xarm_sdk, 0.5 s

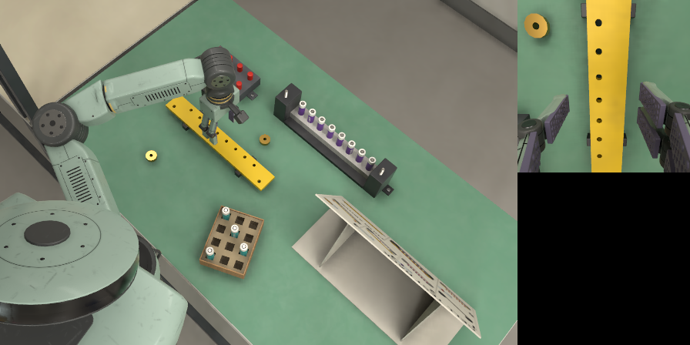R 675 71 101, 0 0 -100, -98 21 0, 68. Base. Camera 76 -358 1367, 38 20 -90, 52 -85 3
arm.set_servo_cartesian([674.7, 70.5, 101.0, -179.8, -0.2, -102.2])
arm.set_gripper_position(482)
base.move(0.0, 0.0, 0.0)

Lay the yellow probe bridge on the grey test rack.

arm.set_servo_cartesian([671.6, 78.7, 76.7, -180.2, -0.1, -102.2])
base.move(0.0, 0.2, 0.0)
